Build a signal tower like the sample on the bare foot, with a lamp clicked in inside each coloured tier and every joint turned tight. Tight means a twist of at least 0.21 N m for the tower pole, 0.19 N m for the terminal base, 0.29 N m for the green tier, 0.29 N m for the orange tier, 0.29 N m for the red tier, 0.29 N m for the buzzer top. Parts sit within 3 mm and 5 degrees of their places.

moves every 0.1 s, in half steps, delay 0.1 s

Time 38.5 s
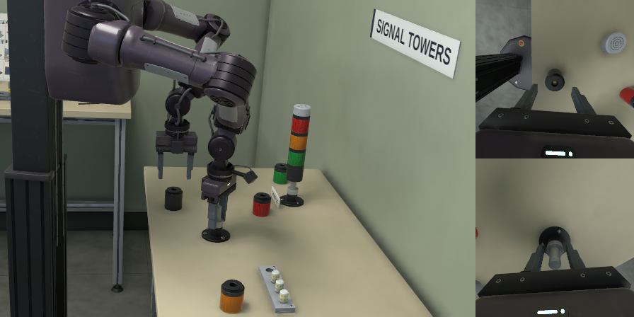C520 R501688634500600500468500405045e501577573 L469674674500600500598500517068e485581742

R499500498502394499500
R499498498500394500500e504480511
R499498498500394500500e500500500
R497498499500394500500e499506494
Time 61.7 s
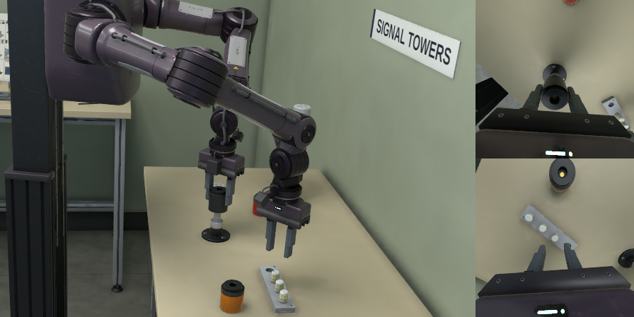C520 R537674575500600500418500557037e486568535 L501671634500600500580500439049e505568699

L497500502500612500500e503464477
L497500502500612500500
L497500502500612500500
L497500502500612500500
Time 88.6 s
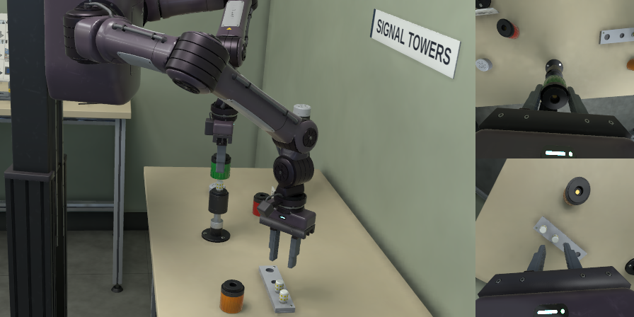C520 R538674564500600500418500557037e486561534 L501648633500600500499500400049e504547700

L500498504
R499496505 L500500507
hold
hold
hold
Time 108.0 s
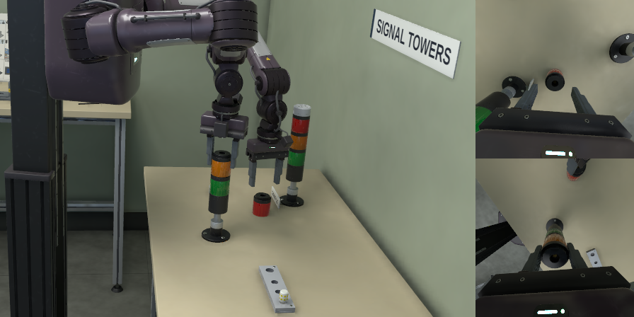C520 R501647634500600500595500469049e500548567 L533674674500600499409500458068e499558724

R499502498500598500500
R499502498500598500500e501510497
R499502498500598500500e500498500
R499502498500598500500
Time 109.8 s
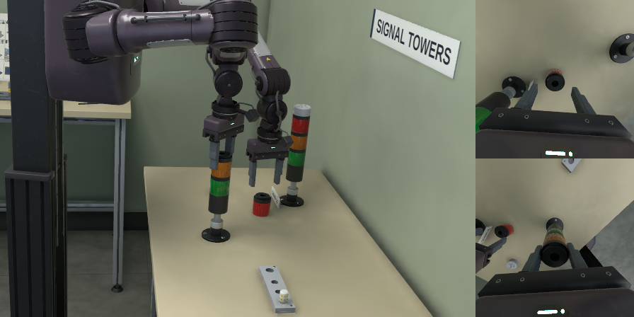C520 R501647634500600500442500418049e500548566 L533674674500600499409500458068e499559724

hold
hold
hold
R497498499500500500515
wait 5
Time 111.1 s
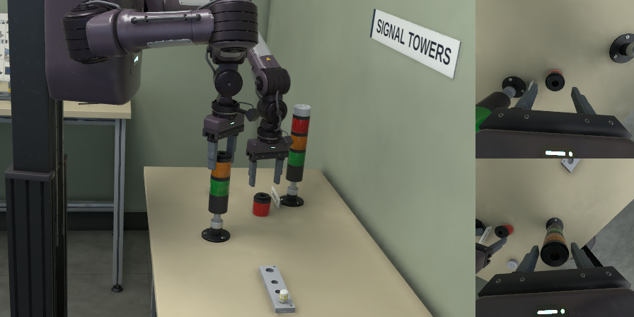C520 R501646634500600500441500419064e500548566 L533674675500600499409500458068e499559724

R505438488e481440488
R511446471e476446475
R522468450e476470456
R530494429e477494442
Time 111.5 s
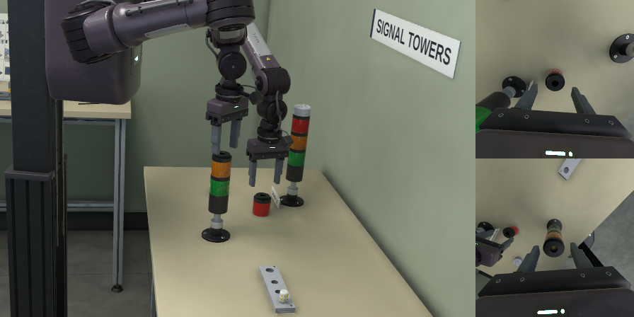C520 R503635630500600500439500420055e496537562 L533674675500600499409500458068e499558724

R540516414
R545532404500498500500
R546542401
R544546402499498498500
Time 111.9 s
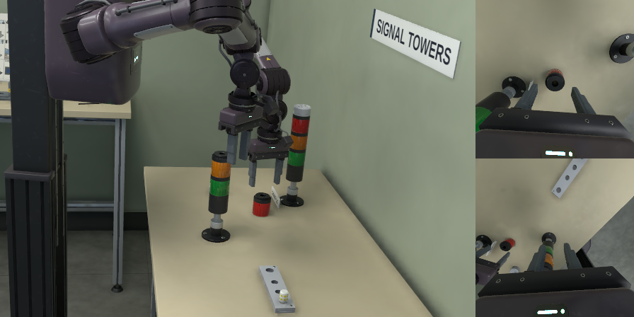C520 R512637613499600500440500420036e491538548 L533674674500600499409500458068e499558724

R544548402499498498500
R544548402
R546550401499498498500
R545550404e485538471
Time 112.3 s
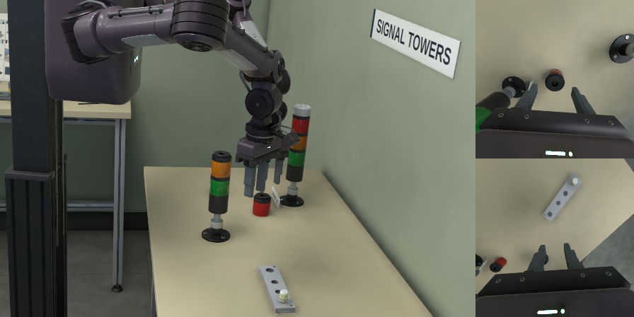C520 R523648591500600500441500419036e485544536 L533674674500600499409500458068e499558724

R545550404500498500500e485548471
R545552406e491544480
R542556410499498498500e502540496
R535554426e504546500
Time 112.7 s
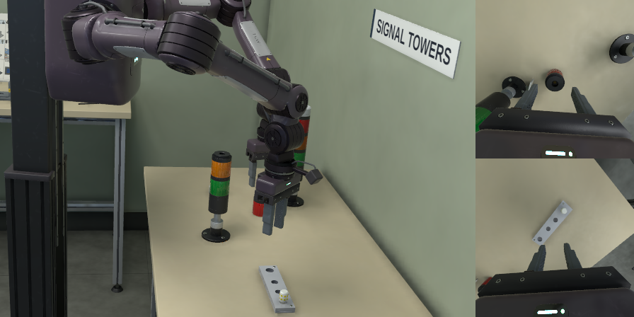C520 R533660569499600501442500418036e482553530 L533674674500600500409500458068e499559724

R526550445
R516542465
R509530483
R500518496
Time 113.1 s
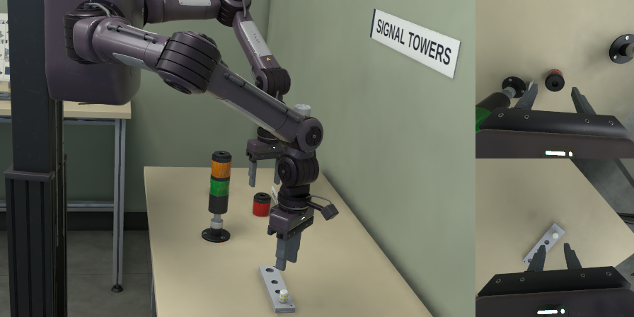C520 R540672555500600500443500418036e482561530 L533674674500600500409500458068e499558724

hold
hold
hold
R498498501
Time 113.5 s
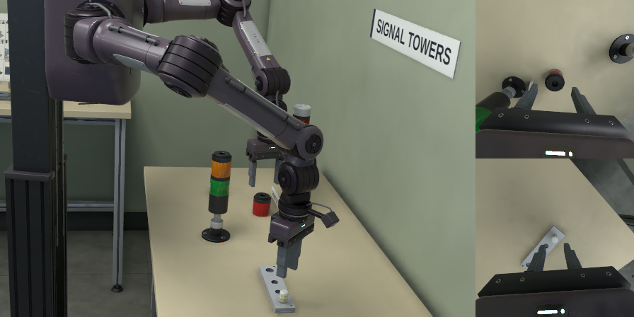C520 R540674554500600500443500418036e483562531 L533674674500600500409500458068e499558724

hold
hold
R498498504
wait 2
R497500502
R497510502
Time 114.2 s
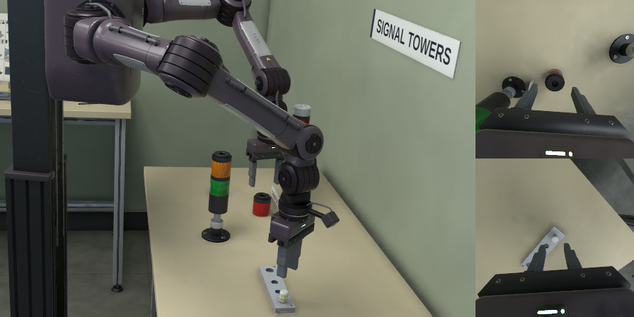C520 R540674555500600500443500418036e483562531 L533674674500600500409500458068e499558724

R497524502
R498542501
R499552503
R498550501
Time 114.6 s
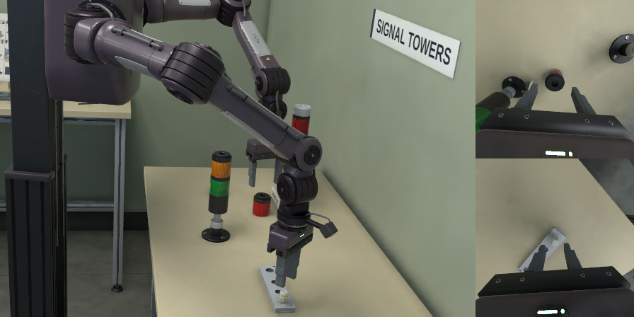C520 R540682555500600500443500418036e484565532 L533674674500600500409500458068e499558724

R498540501
R497528502
R497518502500500500464
hold
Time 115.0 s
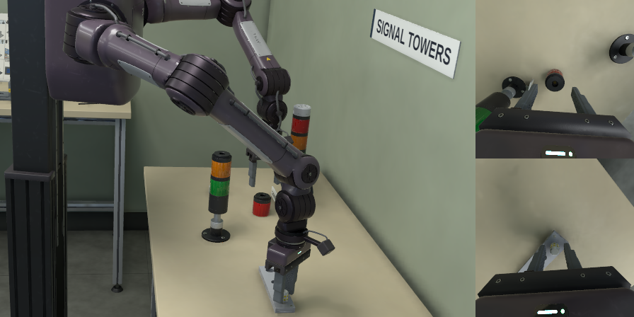C520 R540690555500600500443500418036e486571535 L533674674500600500409500458068e499558724

R498502501
hold
hold
hold
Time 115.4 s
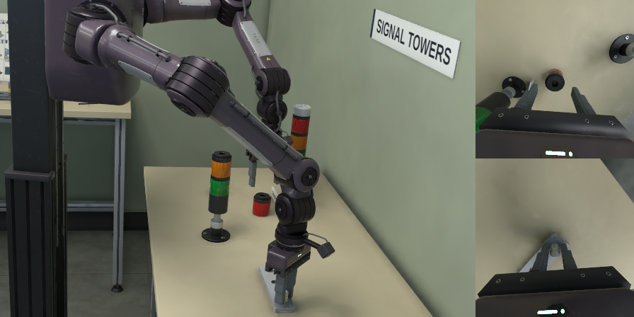C520 R540691555500600500443500418019e486572536 L533674674500600499409500458068e499558724

hold
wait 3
R498476501
R498454504
R491434512
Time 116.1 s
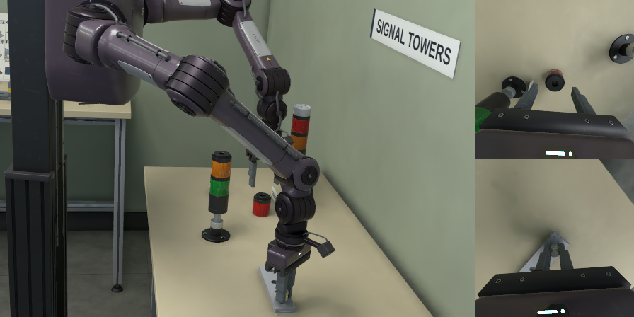C520 R540689555500600500443500418017e486571535 L533674674500600500409500458068e499558724

R483418526e491454484
R476412546e493454488
R466416564e493462492
R460422577e498466501
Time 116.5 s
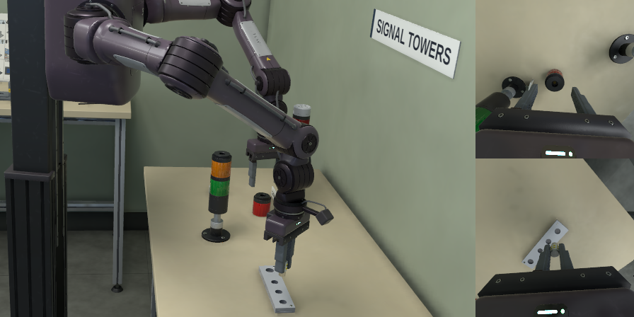C520 R537673561500600500443500418017e482561530 L533674674500600500409500458068e499558724

R456430586
R453434593
R454436595
R451440594
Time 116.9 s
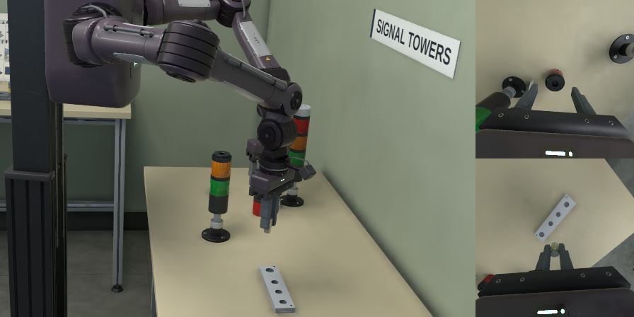C520 R528657579500600500443500418017e482555531 L533673674500600499409500458068e499559725

R452440596e530470538
R454440595e533452552
R452440596e532448558
R451440594e526444564
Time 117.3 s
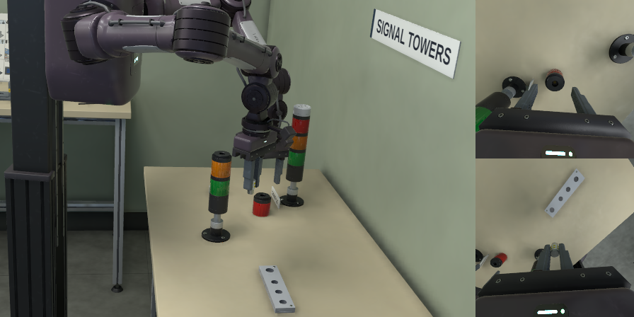C520 R518643600500600500443500418017e487547539 L533673674500600499409500458068e499558724

R453440593e522446568 L498498501
R452446591e518446573
R454456587e515456572
R461474576
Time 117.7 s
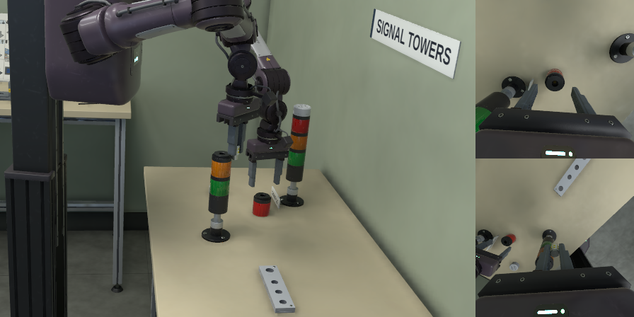C520 R508631621500600500443500418017e492534554 L533674674500600499409500458068e499559724

R470494559
R483510533
R493518511
R496512500
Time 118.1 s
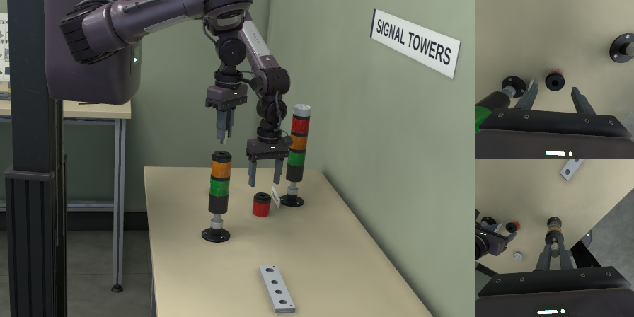C520 R501629634500600500443499418017e495532565 L533674675500600499409500458068e499559724

hold
hold
hold
hold
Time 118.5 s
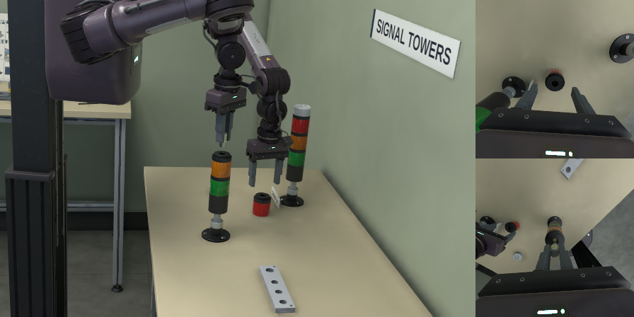C520 R501630634500600500443500418017e496533565 L533674674500600499409500458068e499559724

hold
hold
R498500497
hold
hold
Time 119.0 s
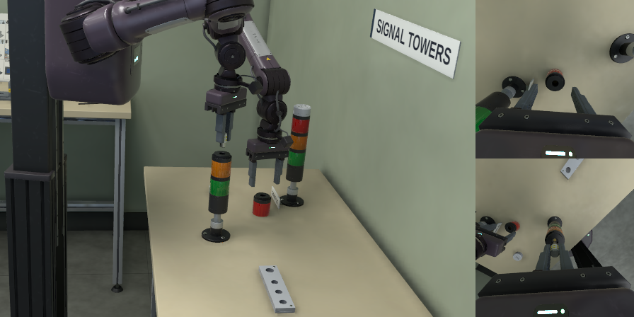C520 R501630634500600500443500418017e496533565 L533674675500600499409500458068e499559724

hold
R499512498
R499524498
R499522498
R497512499
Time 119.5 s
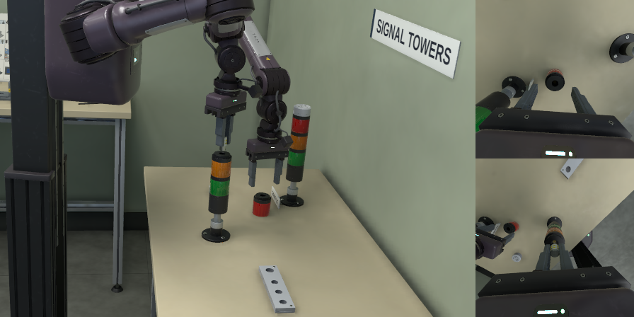C520 R501633634499600500443500418017e497535566 L533674675500600499409500458068e499559724

R497510499
R497510499
R497510499
R499510498
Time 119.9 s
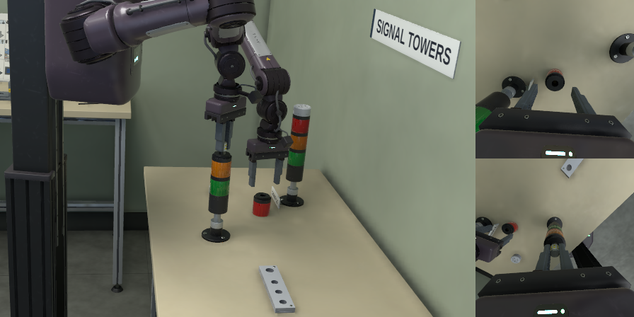C520 R501636634500600500443500418017e497537566 L533674675500600499409500458068e499559724

R499510498
R496514498
R498516497
R499514498
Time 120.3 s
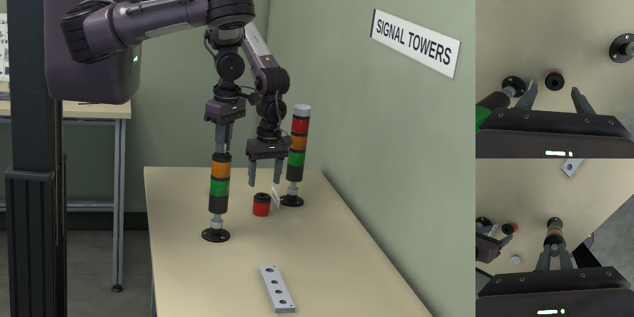C520 R501637634500600500443500418017e498538566 L532674675500600499409500458068e499559724

hold
hold
R498508497 L497512499
R498502497500500500516 L497528499
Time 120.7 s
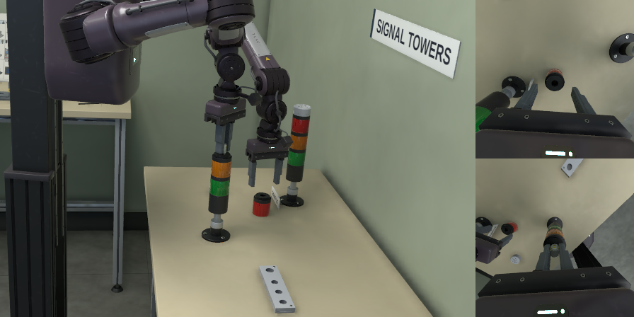C520 R501637634500600500443500418017e498538567 L532674674500600499409500458068e499559724

L497542499
R497500499 L497552499e505542485
L497550499502500499500e501552490
L497540499
